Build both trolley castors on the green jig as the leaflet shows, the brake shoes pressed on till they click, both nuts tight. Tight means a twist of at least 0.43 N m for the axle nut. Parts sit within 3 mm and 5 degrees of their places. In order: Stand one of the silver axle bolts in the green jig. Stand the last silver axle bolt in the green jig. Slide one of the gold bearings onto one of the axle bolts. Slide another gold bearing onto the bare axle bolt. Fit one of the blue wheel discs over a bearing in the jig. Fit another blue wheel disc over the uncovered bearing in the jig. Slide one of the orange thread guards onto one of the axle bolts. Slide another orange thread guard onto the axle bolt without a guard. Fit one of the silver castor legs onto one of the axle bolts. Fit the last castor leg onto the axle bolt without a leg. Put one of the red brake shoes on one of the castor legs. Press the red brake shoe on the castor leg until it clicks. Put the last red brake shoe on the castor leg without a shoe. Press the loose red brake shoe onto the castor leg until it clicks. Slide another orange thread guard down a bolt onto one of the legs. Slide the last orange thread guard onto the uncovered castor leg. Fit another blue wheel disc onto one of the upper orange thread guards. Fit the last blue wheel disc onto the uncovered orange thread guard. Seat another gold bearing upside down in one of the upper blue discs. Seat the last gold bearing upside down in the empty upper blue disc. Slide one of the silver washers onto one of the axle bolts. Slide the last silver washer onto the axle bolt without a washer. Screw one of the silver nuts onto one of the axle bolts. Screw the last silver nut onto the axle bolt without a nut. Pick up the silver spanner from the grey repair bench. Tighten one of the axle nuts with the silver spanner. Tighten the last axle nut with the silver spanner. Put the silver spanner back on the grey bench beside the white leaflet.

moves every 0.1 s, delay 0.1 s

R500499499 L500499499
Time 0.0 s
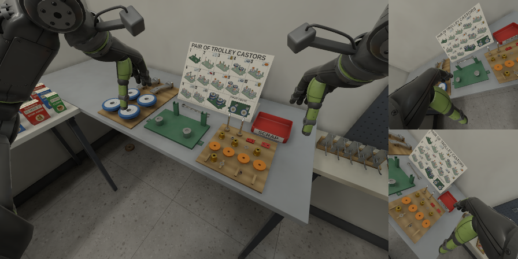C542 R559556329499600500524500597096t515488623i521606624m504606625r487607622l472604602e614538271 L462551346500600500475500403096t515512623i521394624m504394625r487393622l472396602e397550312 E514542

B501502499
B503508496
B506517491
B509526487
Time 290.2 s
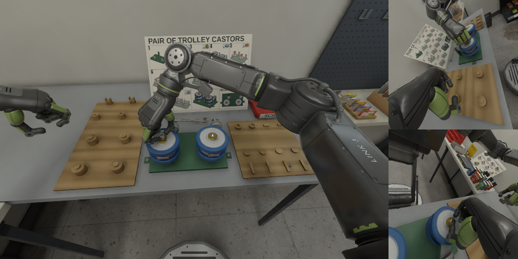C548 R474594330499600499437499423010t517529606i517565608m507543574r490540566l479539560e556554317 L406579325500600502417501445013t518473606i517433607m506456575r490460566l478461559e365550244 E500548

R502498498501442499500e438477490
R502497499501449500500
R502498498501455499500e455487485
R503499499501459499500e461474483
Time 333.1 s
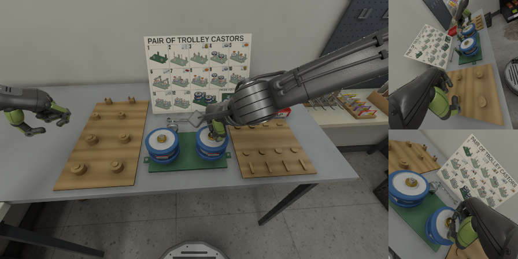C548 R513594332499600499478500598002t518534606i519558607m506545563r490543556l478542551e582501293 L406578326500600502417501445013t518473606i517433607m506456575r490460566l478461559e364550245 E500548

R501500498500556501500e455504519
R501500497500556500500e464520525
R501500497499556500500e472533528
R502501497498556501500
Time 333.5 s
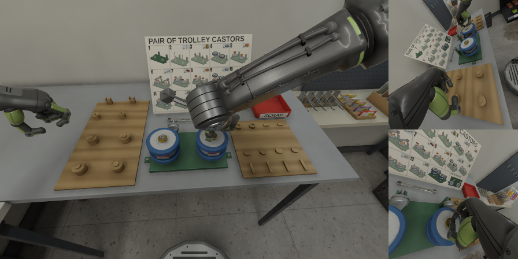C548 R513594332498600501556500583002t518534606i519558607m506545563r490543556l478542551e567505302 L406579326500600502417501445013t518473606i517433607m506456575r490460566l478461559e365550245 E500548

R501501496498556500500e466513511
R499501496499555500500e467509507
R499501497499555500500e473508505
R500501497498548500500e469492494
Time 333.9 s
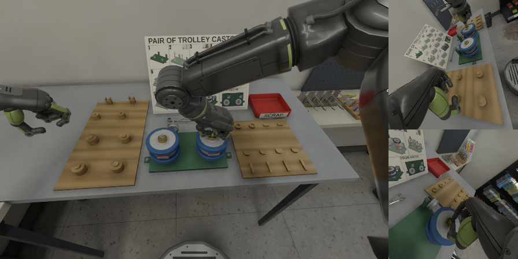C548 R513594332499600502599500515002t518534606i519558607m506545563r490543556l478542551e555513308 L407579326500600502417501445013t518473606i517433607m506456575r490460566l478461559e365550245 E500548

R500500498498537501500e462477482
R499499499500523501500t500503499i500497499e469480483
R499499499500510501500t500499500i500500501
Rt500497501i500502500
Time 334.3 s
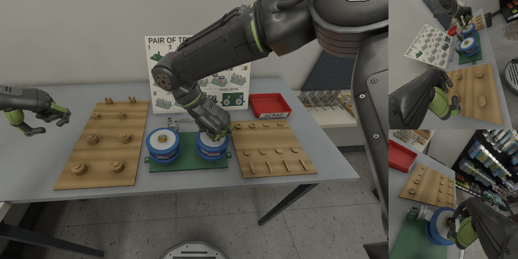C548 R513594331500600501595500468002t518534606i519558607m506545563r490543556l478542551e542507303 L407578326500600502417501445013t518473606i517433607m506456575r490460566l478461559e365550245 E500548

Rt500495501i500505500
Rt500495501
Rt500498499i499504500m500499503r500499502l500499501
Rm500499507r500500504l501497503
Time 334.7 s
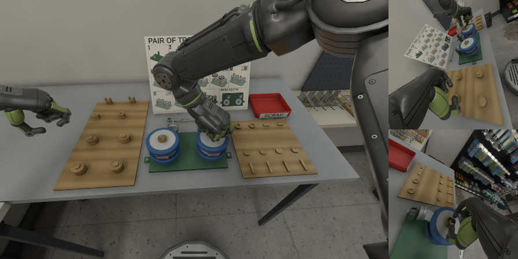C548 R513594331500600500595500468010t518528607i519563607m506545563r490543556l478542551e541507303 L407578326500600502417501445013t518473606i517433607m506456575r490460566l478461559e365550245 E500548

Ri499502500m500498507r500499504l500499503
Rm500500506l501499505
Rm500500505r500497504l501499504
Rr500498504l501499504
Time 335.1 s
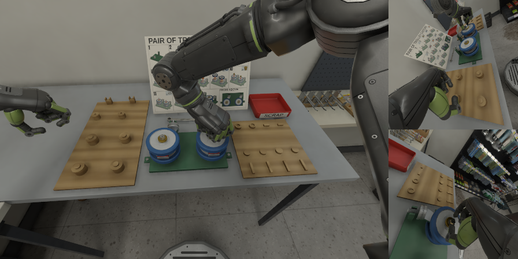C548 R513594331500600500595500468010t518529606i518565607m506543571r490542561l478540556e541507303 L407579326500600502417501445013t518473606i517433607m506456575r490460566l478461559e365550245 E500548

Rl500500502
Rr500500502
R502499499500493500500l500500501e504502502
R503499500499481500500r500500501e514506506
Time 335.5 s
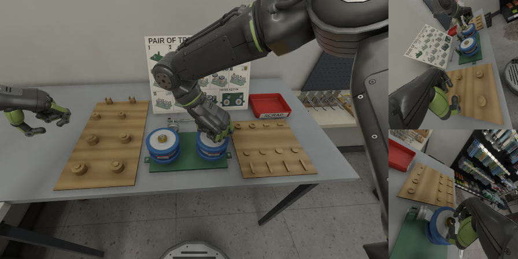C548 R513594331500600500595500469010t518529606i517565607m506543574r490540565l478539559e541507303 L407579326500600502417501445013t518473606i517433607m506456575r490460566l478461559e365550245 E500548

R504500500499466500500e525510510
R503500500501452500500e526503505
R502499500501444500500
R501499500501442500500e534500499
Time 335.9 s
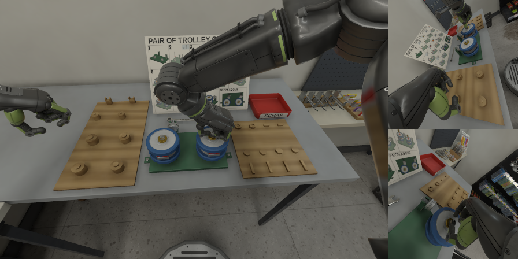C548 R513594331499600499597501526010t518529606i517565607m506543574r490540566l478539560e551509305 L407579326500600502417501445013t518473606i517433607m506456575r490460566l478461559e365550245 E500548

R500499500501442500500e546512504
R501499501501443500500
R501499502501443500500
R500499501500442500500
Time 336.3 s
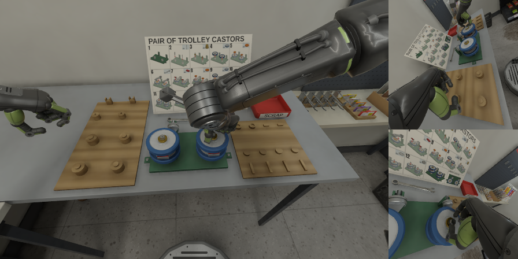C548 R513594332499600500543501590010t518529606i517565607m506543574r490540566l478539560e569511305 L407579326500600502417501445013t518473606i517433607m506456575r490460566l478461559e365550245 E500548

R500499500500443499500e553510483
R501499500500445499500
R501499500500451500500e538511483
R501499501500460501500
